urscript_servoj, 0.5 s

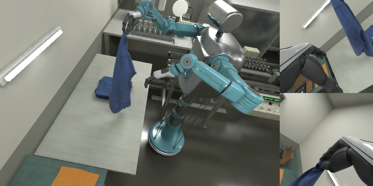R joints 89 -14 -28 46 61 -56 -19, 588 166 819, 32 56 -77, 38 67 64, 0, tips 13 37 125, 22 49 125, 5 51 124. L joints 12 101 6 126 87 -68 40, 377 375 642, 0 0 -100, -100 0 0, 96, tips 15 12 123, 21 -106 124, 4 -106 125. Torso joints 623. Base. Camera 497 987 1219, -4 -68 -73, -99 -8 13
servoj([1.5610, -0.2478, -0.4894, 0.8057, 1.0692, -0.9699, -0.3377]) # right
rq_move(255) # right
set_thumb([0.013, 0.037, 0.125]) # right
set_index([0.022, 0.049, 0.125]) # right
set_middle([0.005, 0.051, 0.124]) # right
servoj([0.2104, 1.7698, 0.1058, 2.2065, 1.5142, -1.1888, 0.7021]) # left
rq_move(0) # left
set_thumb([0.015, 0.012, 0.123]) # left
set_index([0.021, -0.106, 0.124]) # left
set_middle([0.004, -0.106, 0.125]) # left
set_torso([0.623])
set_base([0.000, 0.000, 0.0000])

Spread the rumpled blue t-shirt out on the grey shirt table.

servoj([1.5016, -0.1811, -0.4923, 0.9654, 1.0594, -1.0337, -0.2787]) # right
set_thumb([0.019, 0.068, 0.110]) # right
set_index([0.018, 0.029, 0.115]) # right
set_middle([0.005, 0.043, 0.120]) # right
servoj([0.2151, 1.7669, 0.1028, 2.2068, 1.5133, -1.1914, 0.7010]) # left
set_base([0.007, 0.025, -0.0039])
